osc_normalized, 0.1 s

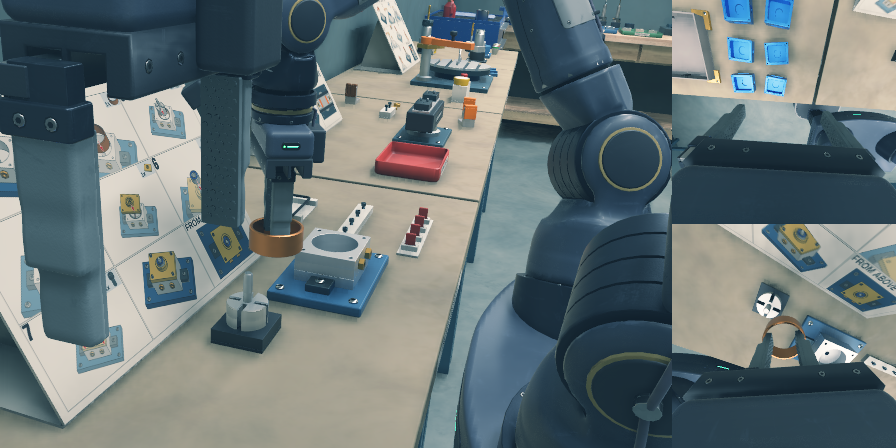R 404 -37 120, 1 0 -100, 50 -86 0, 32. L 303 386 283, 0 0 -100, 0 -100 0, 110. Base. Camera 167 624 402, 23 -90 -36, -96 -27 7

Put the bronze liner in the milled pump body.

[-0.024, -0.134, -0.001, 0.000, 0.000, 0.000, 0.24, 0.000, 0.000, 0.000, 0.000, 0.000, 0.000, -1.00, 0.000, 0.000, 0.000]
